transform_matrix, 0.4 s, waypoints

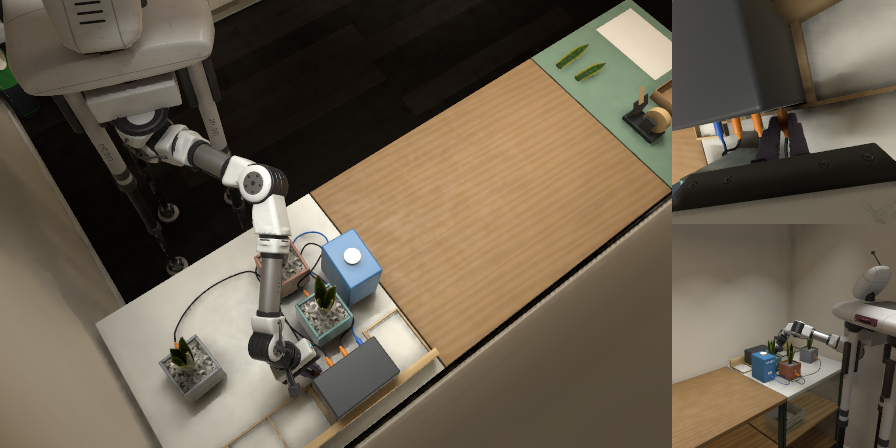R 885 234 48, 24 43 -87, 28 -89 -36, 12. Base. Camera 1114 163 1465, -39 16 -91, 31 95 4
matrix: 0.930 0.281 0.237 0.885 0.161 -0.890 0.426 0.234 0.331 -0.358 -0.873 0.048; gripper: 0.012
base: 0.000 0.000 0.000

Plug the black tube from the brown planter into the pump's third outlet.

matrix: 0.928 0.281 0.243 0.895 0.158 -0.890 0.428 0.238 0.337 -0.359 -0.870 0.047; gripper: 0.000
